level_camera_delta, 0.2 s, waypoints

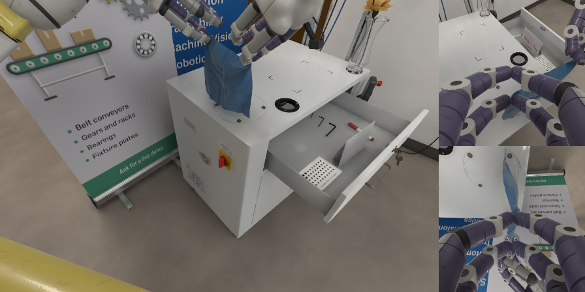R 79 259 639, -40 75 52, -77 4 -64, 0, tips 30 -8 235, 29 15 236, -29 8 236, -29 -11 235. L -31 258 783, 77 63 7, 10 -1 -99, 0, tips 29 8 235, 29 -11 236, -29 -13 236, -29 11 236. Camera 1397, 0 71 70, 100 0 0

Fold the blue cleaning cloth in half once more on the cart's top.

R499503500499505504500t500516493i500476489m500477489r500522489 L501500505501500505500t500485492i500523489m500524489r500475488
